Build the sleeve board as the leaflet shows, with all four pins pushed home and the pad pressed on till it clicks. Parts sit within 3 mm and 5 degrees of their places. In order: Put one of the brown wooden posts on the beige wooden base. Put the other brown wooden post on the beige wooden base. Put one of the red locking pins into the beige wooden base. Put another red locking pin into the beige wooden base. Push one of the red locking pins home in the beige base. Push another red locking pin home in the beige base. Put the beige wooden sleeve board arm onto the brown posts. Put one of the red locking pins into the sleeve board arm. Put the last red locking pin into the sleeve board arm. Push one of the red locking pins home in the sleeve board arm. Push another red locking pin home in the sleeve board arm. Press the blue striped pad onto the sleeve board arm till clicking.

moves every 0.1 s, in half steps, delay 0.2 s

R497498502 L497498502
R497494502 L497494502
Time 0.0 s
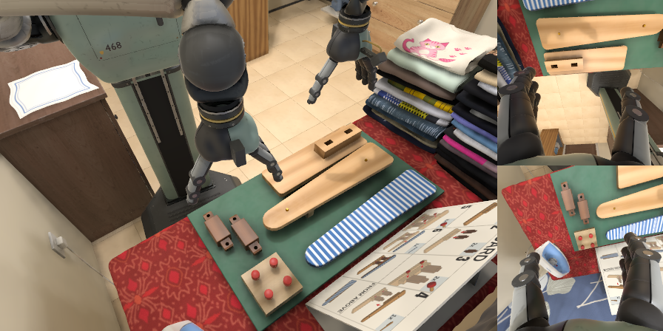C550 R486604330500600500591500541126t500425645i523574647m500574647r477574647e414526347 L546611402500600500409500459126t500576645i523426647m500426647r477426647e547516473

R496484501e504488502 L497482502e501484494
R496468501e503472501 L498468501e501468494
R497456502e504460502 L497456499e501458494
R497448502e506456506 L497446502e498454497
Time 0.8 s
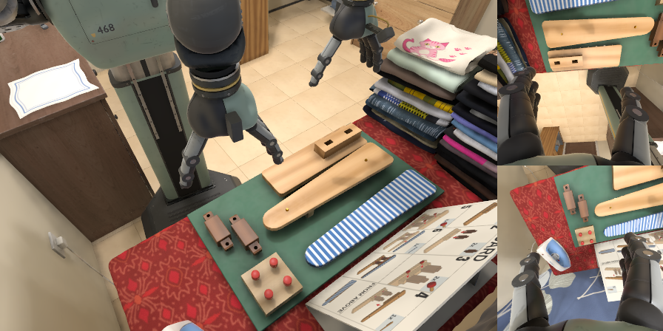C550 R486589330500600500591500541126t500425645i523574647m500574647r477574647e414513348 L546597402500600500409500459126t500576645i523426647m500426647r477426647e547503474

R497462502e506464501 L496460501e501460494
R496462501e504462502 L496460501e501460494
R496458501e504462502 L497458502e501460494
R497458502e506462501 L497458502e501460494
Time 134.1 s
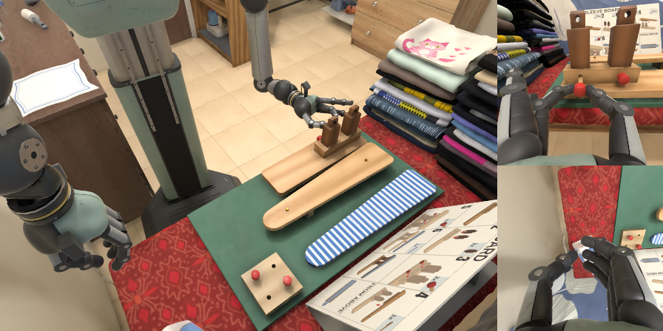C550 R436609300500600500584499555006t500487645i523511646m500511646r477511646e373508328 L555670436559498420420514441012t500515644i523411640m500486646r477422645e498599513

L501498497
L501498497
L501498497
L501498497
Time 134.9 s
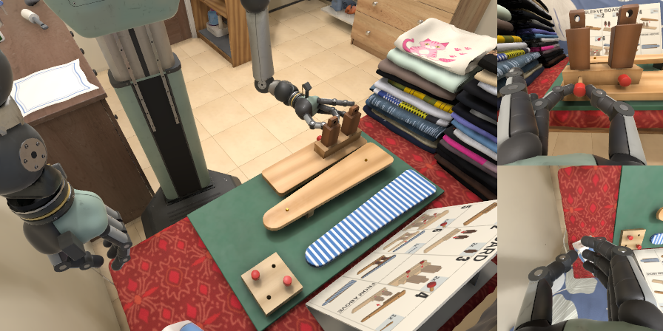C550 R436609300500600500584499555006t500487645i523511646m500511646r477511646e373508328 L556670435560498420421514441012t500515644i523411640m500486646r477422645e498600513

L501498494
L501498494
L501498494
L501498494
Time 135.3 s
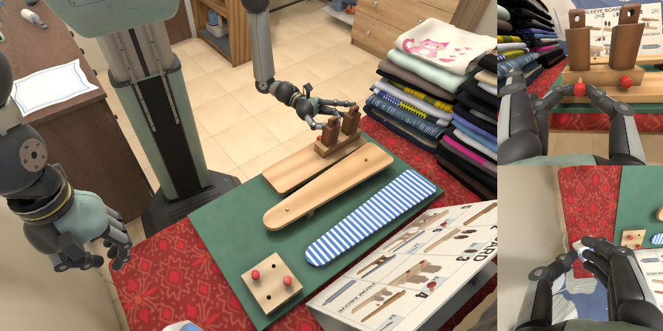C550 R436609300500600500584499555006t500487645i523511646m500511646r477511646e373508328 L556670434560498420421514441012t500515644i523411640m500486646r477422645e499600512

L501498494
L503498493
L503498493
L501498494
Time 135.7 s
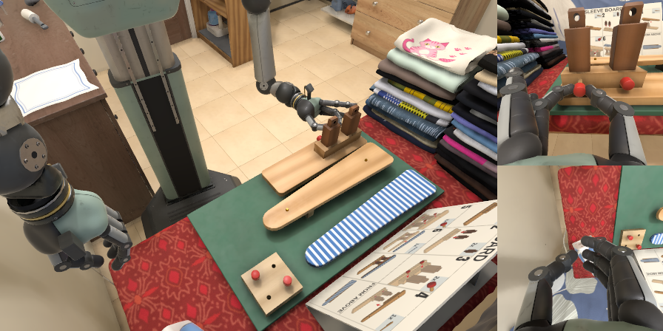C550 R436609300500600500584499555006t500487645i523511646m500511646r477511646e373508328 L557670432560498420421514441012t500515644i523411640m500485646r477422645e499600512

L501498494
L501498494
L501498494
L501500494
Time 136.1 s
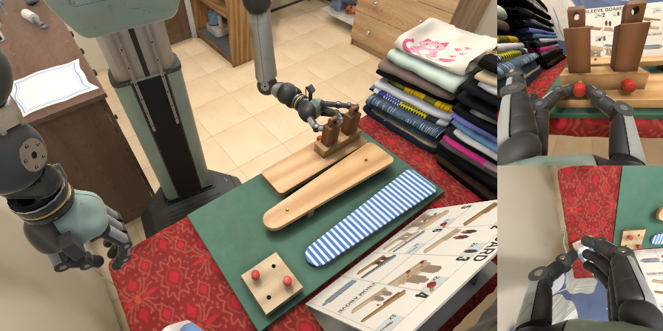C550 R436609300500600500584499555006t500487645i523511646m500511646r477511646e373508328 L558670431560498420421514441012t500515644i523411640m500485646r477422645e500600511

L501498494
L499498496
L497498502
hold
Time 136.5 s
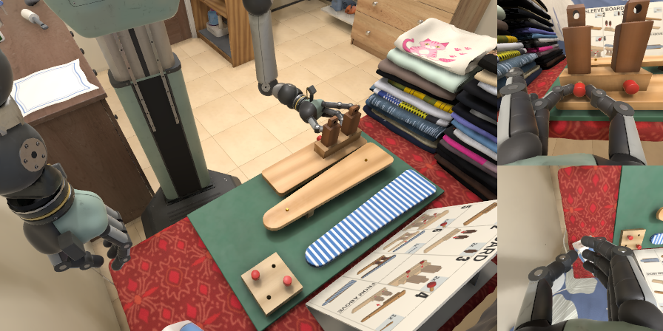C550 R436609300500600500584499555006t500487645i523511646m500511646r477511646e373508328 L559670430560498420421514441012t500515644i523411640m500485646r477422645e500601511

hold
hold
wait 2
R504502507502500499500t500503500i500498500m500498500r500498500 L496500501t500489495m500518492
R514506514502500496500t500505500i500496500m500496500r500496500 Lt500499500m500502500
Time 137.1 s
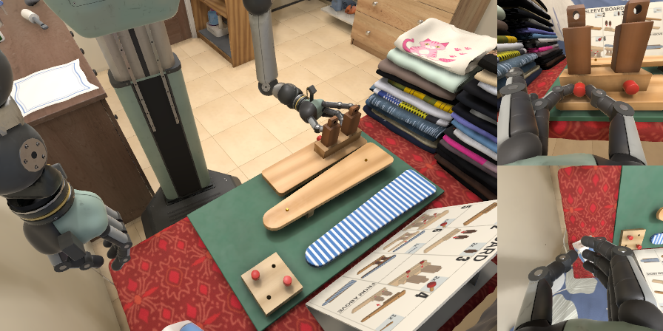C550 R436609300500600500584499555006t500487645i523511646m500511646r477511646e373508328 L559670430560498420421514441012t500515644i523411640m500485646r477422645e500600511

R525512524503500493500 Lt500501500m500499500
R533518531503500493500t500505500i500496500m500496500r500496500
R540522538504500492500t500501500i500501500m500501500r500501500 L496498505t500501499m500501499
R548524543506500491500t500506497i500498499m500497499r500498499 L492498510t500501500m500500499
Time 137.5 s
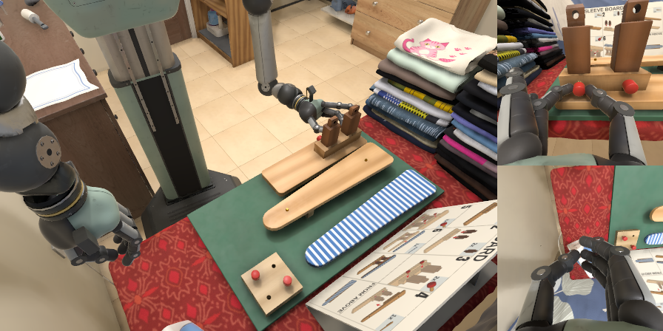C550 R442611305504600502584495555000t500491645i523507646m500507646r477507646e374511327 L558670430559498420420514441016t500516644i523411640m500482647r477422645e500601511

R550524546506500491500t500513493i500494497m500492497r500494497 L489498517t500504500m500497500
R548524547505500489500t500520489i500489496m500488495r500489496 L487498520t500504500m500497500
R545524547507500488500e518520498 L488498518i500498499r500497499
R545522547507500488500 L489496512t500503500i500493495r500487493
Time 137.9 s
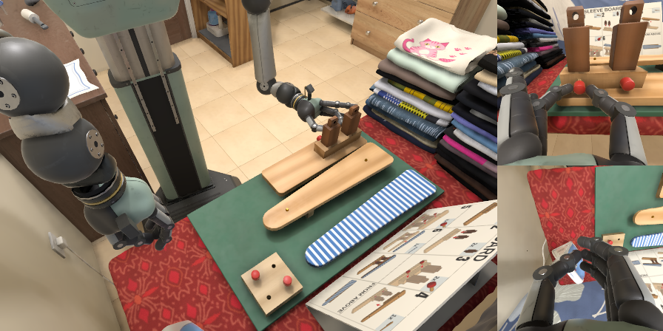C550 R453617314510599507583488554000t500496643i523502644m500508647r477502644e378516326 L557670433559498420420514441021t500519644i523411640m500481646r477422645e498600512

R545522547506500491500t500515491i500497499m500485494r500497499 L491496504505496497500i500494496r500486492
R545524547506500491500 L489498498510492493500i500490492r500486492
R545524547505500489500 L492500498i500492493r500487491
R544524548505500489500 Lr500490492
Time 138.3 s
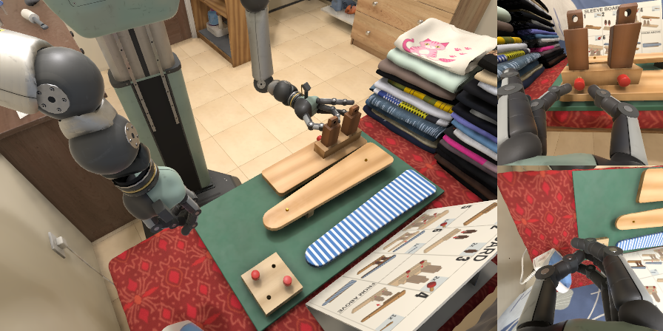C550 R463622324517598512582479554000t500499642i523496642m500510647r477496642e383521326 L555670434562500421422518439024t500522644i523405636m500480646r477409638e498599514

R542522549507500488500 Li500496496m500499500r500493494
R542522549507500488500 Lt500501500
R543522551506500491500e526526502 Lr500496496
R543522551506500491500 Li500499499
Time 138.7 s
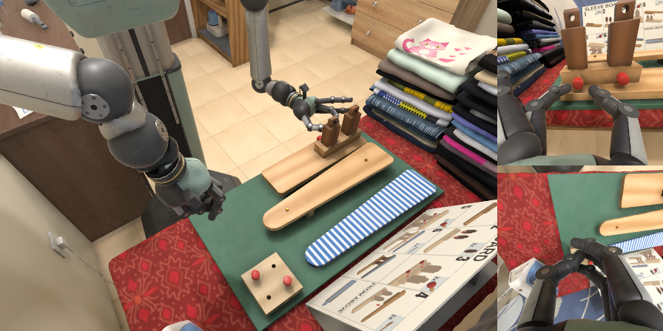C550 R475628336525595517580470552000t500499642i523495642m500510647r477495642e387528326 L554670434562500422423519439026t500522644i523398630m500479646r477400632e498599514

R543522553505500489500
R541520554505500489500
R541518554505500489500
R541520554507500488500e526530507
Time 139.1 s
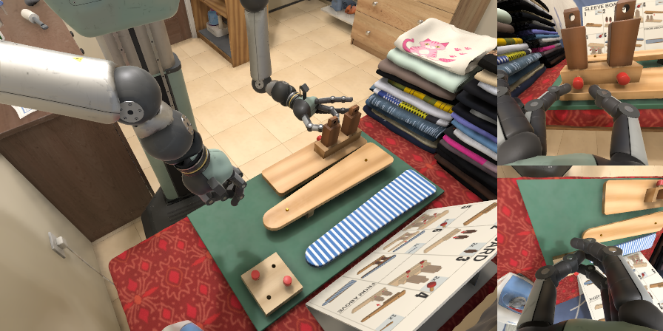C550 R483632346530593520578464551000t500499642i523495642m500510647r477495642e393534327 L554670434562500422423519439026t500523644i523398629m500479646r477401632e497599513

R542520556508500490500
R539522556506500491500
R541520554505500489500 L497496499
R541524554505500489500
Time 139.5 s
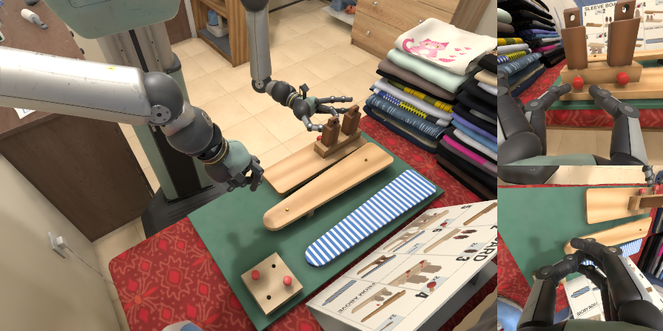C550 R493637358537590524575456549000t500499642i523495642m500510647r477495642e399541329 L554670434562500422423519439026t500523644i523398629m500479646r477401632e498599514

R539524551505500489500
R539524551506500491500
R539524548506500491500e530534521
R542526549505500489500
